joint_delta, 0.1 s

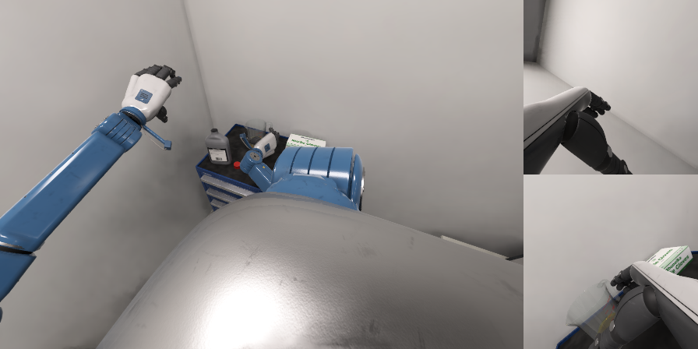R joints -17 13 33 118 -47 -68 136, 427 -815 110, 64 -68 -35, -69 -71 11, 135, tips 21 -11 176, 29 145 178, 6 145 177, -17 145 172, -40 143 148. L joints 73 -9 -79 79 9 -13 34, 674 -538 392, 49 -71 -50, 16 64 -75, 136, tips 21 15 175, 30 -149 177, 6 -149 178, -18 -150 173, -40 -147 146. Torso joints 563. Camera 88 -77 713, 26 -60 -76, -92 -40 0

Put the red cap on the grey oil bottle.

R486500499523511489491499t500499500i500500500m500500500r500500500l500501499 L501499500498501501500500t500500500i500500500m500500500l500500500
